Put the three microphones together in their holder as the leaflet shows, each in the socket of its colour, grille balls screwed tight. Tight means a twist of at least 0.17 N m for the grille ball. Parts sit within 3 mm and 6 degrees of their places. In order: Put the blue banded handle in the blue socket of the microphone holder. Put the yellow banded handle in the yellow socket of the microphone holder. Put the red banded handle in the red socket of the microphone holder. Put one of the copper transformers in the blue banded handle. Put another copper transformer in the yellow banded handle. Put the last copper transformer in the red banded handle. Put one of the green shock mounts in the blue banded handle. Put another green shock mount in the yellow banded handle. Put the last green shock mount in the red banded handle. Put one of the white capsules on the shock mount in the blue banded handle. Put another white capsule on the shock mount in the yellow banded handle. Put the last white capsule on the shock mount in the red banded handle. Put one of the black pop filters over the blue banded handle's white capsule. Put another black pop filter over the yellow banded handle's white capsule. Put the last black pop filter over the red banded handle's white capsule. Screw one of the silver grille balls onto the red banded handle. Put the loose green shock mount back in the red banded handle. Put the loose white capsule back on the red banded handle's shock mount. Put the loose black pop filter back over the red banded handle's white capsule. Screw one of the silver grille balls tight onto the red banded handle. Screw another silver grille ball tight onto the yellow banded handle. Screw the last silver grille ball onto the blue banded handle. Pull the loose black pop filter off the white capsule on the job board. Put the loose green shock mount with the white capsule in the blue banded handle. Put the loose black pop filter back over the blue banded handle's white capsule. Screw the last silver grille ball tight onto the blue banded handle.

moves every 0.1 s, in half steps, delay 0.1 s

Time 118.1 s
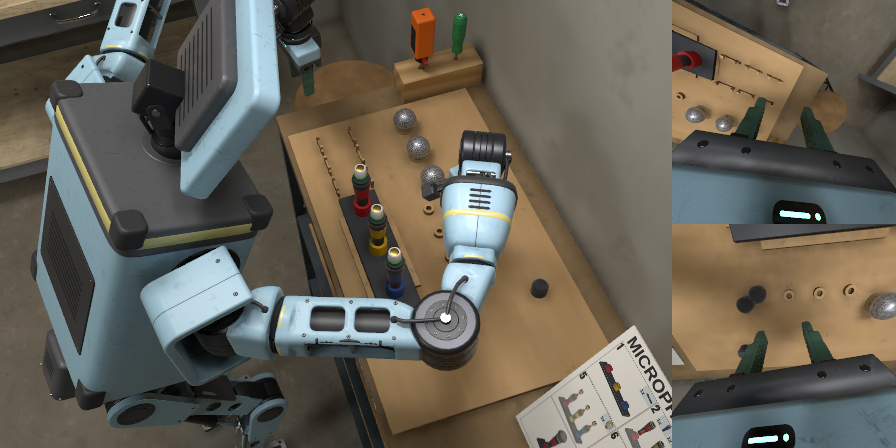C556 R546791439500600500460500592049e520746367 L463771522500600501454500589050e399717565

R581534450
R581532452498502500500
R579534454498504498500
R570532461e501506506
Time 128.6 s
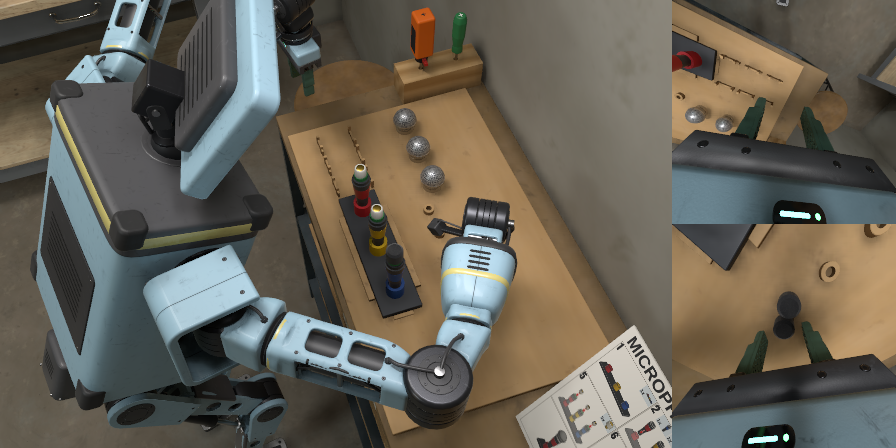C556 R542811423500600500531500595049e516753351 L463771522500600501454500589050e399717565

R500520500
hold
hold
R500500500500500500460
R500500500500500500460
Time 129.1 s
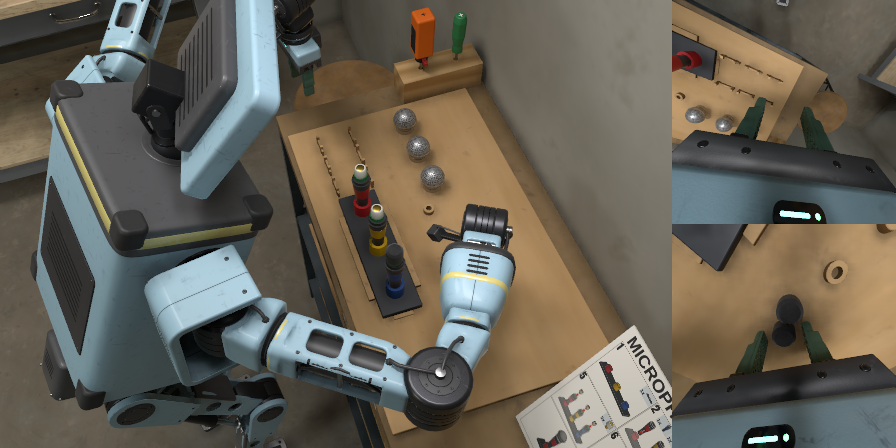C556 R542814423500600500531500595049e516754351 L463771522500600501454500589050e399717565

R500500500500500500460
R500500500500500500465
hold
hold
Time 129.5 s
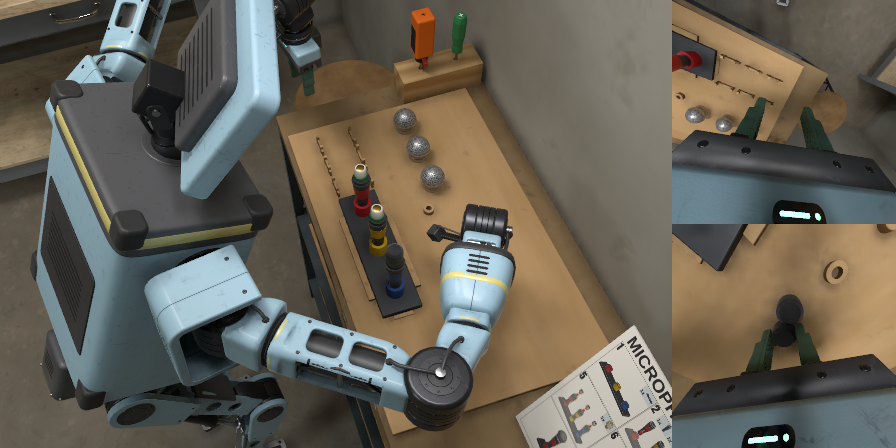C556 R542814423500600500531500595030e516754351 L463771522500600501454500589050e399717565

R500498500
R500484500
R500468500
R500452500
R500442500e500472498
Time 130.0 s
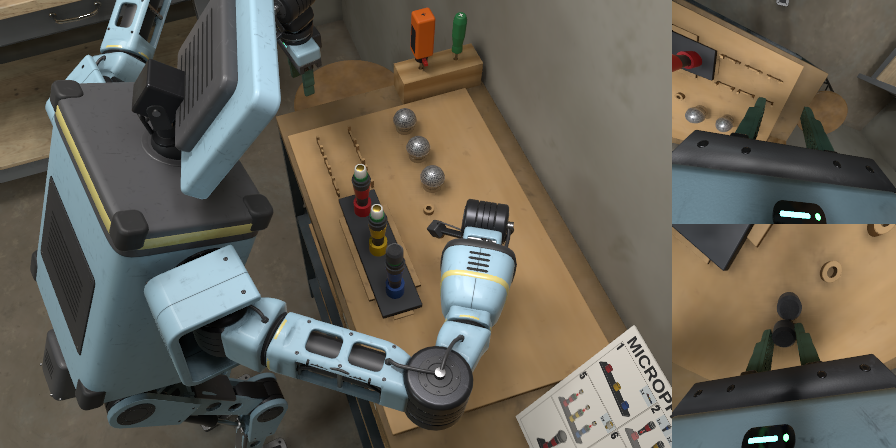C556 R542807423500600500531500595030e516752351 L463771522500600501454500589050e399717565

R502448500
R500462500
R500480500
hold
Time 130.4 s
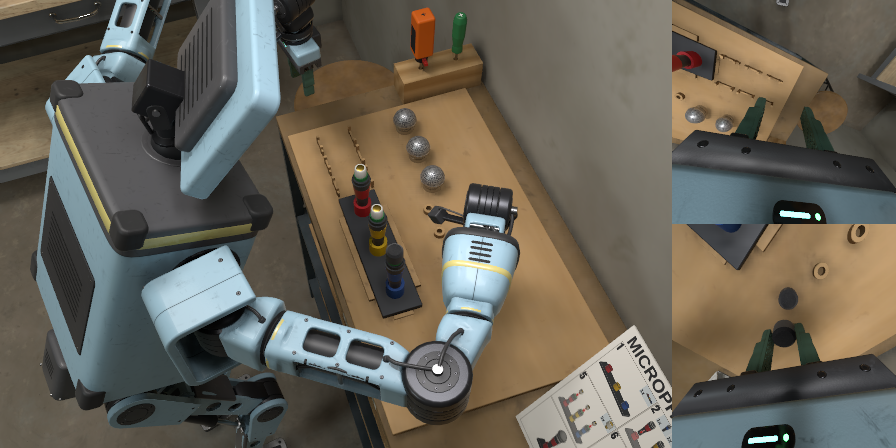C556 R542799423500600500531500595030e516748351 L463771522500600501454500589050e399717565

hold
R485488511500496500500
R468476521500492500500
R450462533500488500500
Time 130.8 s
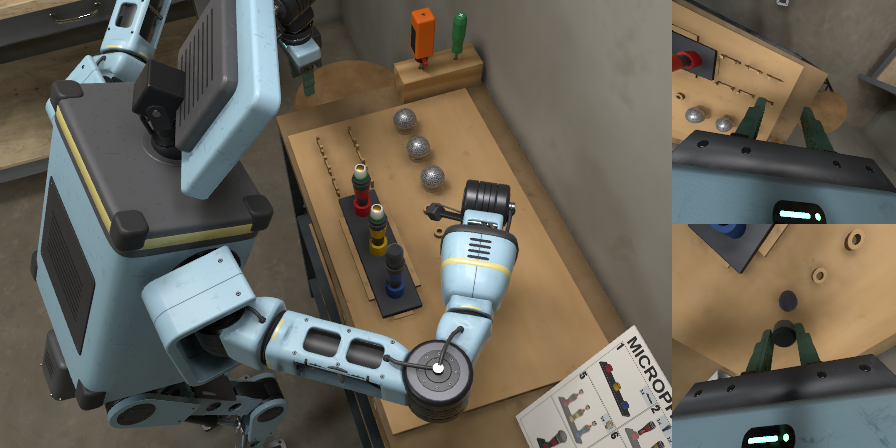C556 R539796425500600500528500596030e516747352 L463771522500600501454500589050e399717565

R438454540500486500500
R433450544500484500500
R433450544500482502500e508470537
R433450544500484502500
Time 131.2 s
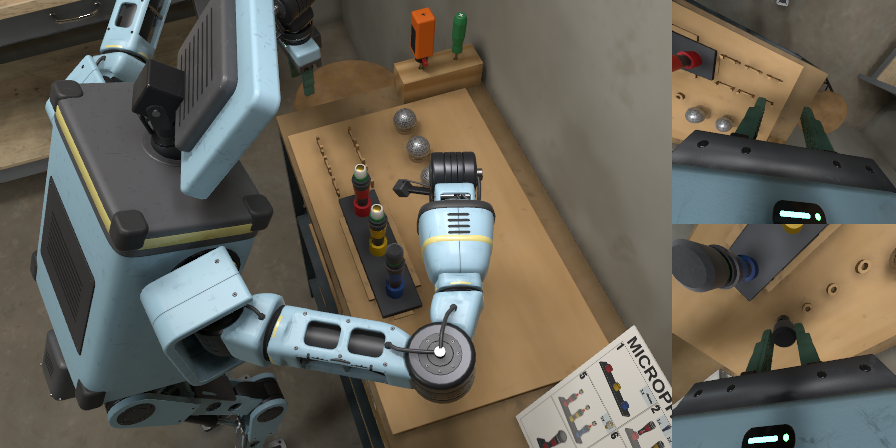C556 R525786434500600500516500599030e518743359 L463771522500600501454499589050e399717565

R431450545500484500500
R431450543500484500500
R433450544500484502500
R442458538500484502500
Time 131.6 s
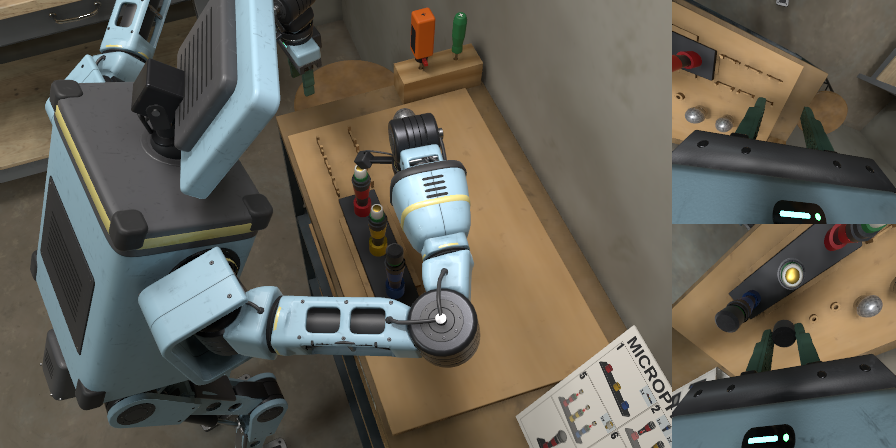C556 R510774444500600500504500600030e520736370 L463771522500600501454499589050e399717565

R453470531500488500500
R470486519500492500500
R485498509
R496504502
